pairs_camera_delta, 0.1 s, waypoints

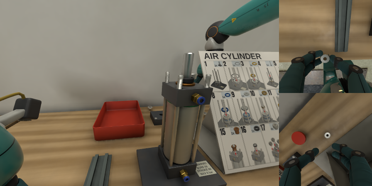R 267 20 434, 0 96 29, 87 14 -47, 33, tips 0 -26 145, 12 24 146, -12 24 146. L -133 151 100, -1 96 30, 100 -1 4, 16, tips 0 18 145, 12 -15 147, -12 -16 146. Base. Head -9 17. Camera 241, 0 -96 -30

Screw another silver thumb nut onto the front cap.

R: position x=+0 y=+0 z=+0 rotation rx=+0.0 ry=+0.7 rz=+0.3 grip=+1 thumb thumb_x=+0 thumb_y=+0 thumb_z=+0 index index_x=+0 index_y=+0 index_z=+0 middle middle_x=+0 middle_y=+0 middle_z=+0 | L: position x=+12 y=-24 z=+2 rotation rx=+0.0 ry=+5.3 rz=+1.6 grip=-14 thumb thumb_x=+0 thumb_y=-8 thumb_z=-3 index index_x=+0 index_y=+7 index_z=-2 middle middle_x=+0 middle_y=+5 middle_z=-2 | base forward=+0 left=+0 turn_left=+0.0 | head pan=-1.0 tilt=+0.1
